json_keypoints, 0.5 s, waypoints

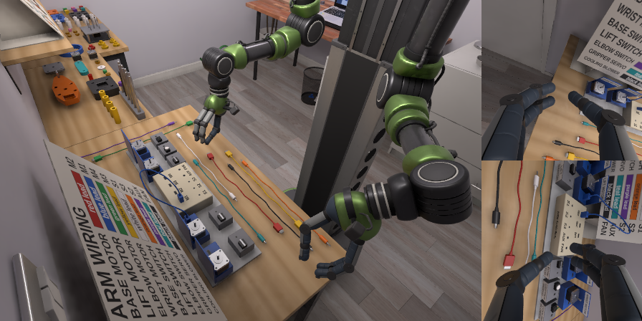R 406 -171 932, 64 30 -71, 68 23 70, 26, tips 0 -22 146, 12 21 147, -12 21 147. L 464 338 1017, 59 -2 -81, 25 -94 21, 19, tips 0 18 145, 12 -18 146, -12 -17 146. Base. Camera 722 448 1502, -43 -58 -70, -81 58 2
{"right": {"points": [329.9, -207.4, 1017.6, 390.7, -176.0, 916.5, 421.5, -165.7, 948.4], "thumb": [0.0, -22.0, 145.9], "index": [11.5, 20.6, 146.9], "middle": [-11.5, 20.8, 146.7]}, "left": {"points": [393.0, 340.3, 1113.4, 469.0, 319.8, 1020.8, 459.1, 356.6, 1012.7], "thumb": [0.0, 18.5, 145.4], "index": [11.5, -18.0, 146.5], "middle": [-11.5, -17.1, 146.3]}, "base": [0.0, 0.0, 0.000]}

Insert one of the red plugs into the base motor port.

{"right": {"points": [352.7, -191.3, 995.4, 388.8, -150.6, 886.1, 405.5, -117.9, 913.3], "thumb": [0.0, -22.1, 145.9], "index": [11.5, 20.7, 146.8], "middle": [-11.5, 20.9, 146.7]}, "left": {"points": [392.9, 341.6, 1112.9, 469.0, 320.6, 1020.4, 459.5, 357.3, 1012.4], "thumb": [0.0, 19.1, 146.1], "index": [11.5, -18.3, 146.6], "middle": [-11.5, -17.9, 146.9]}, "base": [0.0, -0.2, 0.000]}
